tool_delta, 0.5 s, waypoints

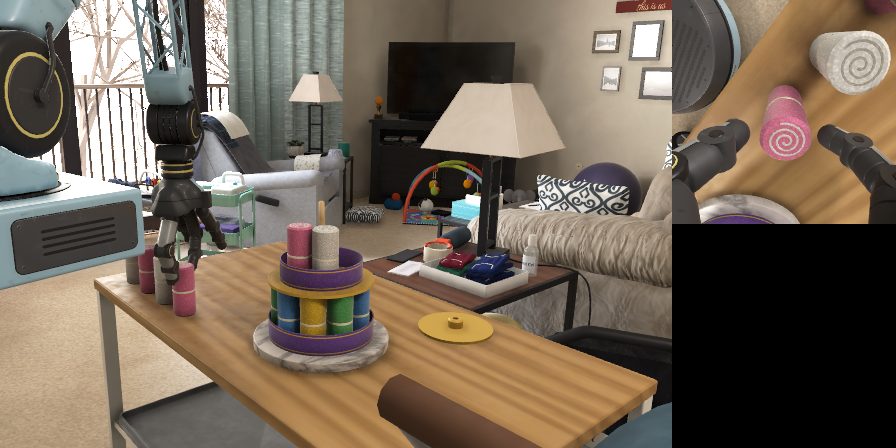R -296 374 1147, 0 100 0, 22 0 98, 59, tips 0 -42 176, 30 123 158, 0 40 178, -30 124 157. Camera 473, 0 24 97, 100 -1 0

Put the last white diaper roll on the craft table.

R481494426500500504501t500499500i500501499m500501500r500500500
